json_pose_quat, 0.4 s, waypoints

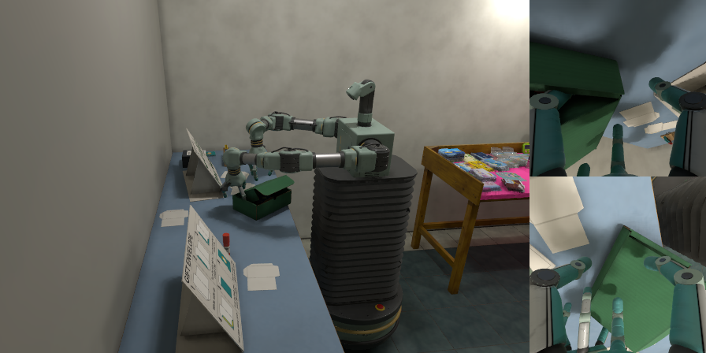R 501 -108 131, -7 7 -99, -59 80 10, 84, tips 0 -50 147, 44 25 146, -43 25 146. L 619 -28 67, -9 -32 -94, 99 -12 -5, 99, tips 0 58 147, 48 -32 147, -50 -29 147. Base. Camera 710 1680 896, -12 -91 -40, -99 13 0
{"right": {"position": [0.501, -0.108, 0.131], "rotation": [0.022, 0.309, -0.950, -0.046], "gripper": 0.084, "thumb": [0.000, -0.050, 0.147], "index": [0.044, 0.025, 0.146], "middle": [-0.043, 0.025, 0.146]}, "left": {"position": [0.619, -0.028, 0.067], "rotation": [0.092, 0.733, 0.658, -0.142], "gripper": 0.099, "thumb": [0.000, 0.058, 0.147], "index": [0.048, -0.032, 0.147], "middle": [-0.050, -0.029, 0.147]}, "base": [0.000, 0.000, 0.000]}

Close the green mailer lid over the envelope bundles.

{"right": {"position": [0.517, -0.122, 0.097], "rotation": [0.018, 0.319, -0.946, -0.050], "middle": [-0.043, 0.025, 0.147]}, "left": {"position": [0.622, -0.028, 0.062], "rotation": [0.103, 0.738, 0.657, -0.117], "gripper": 0.106, "index": [0.068, -0.009, 0.143]}}
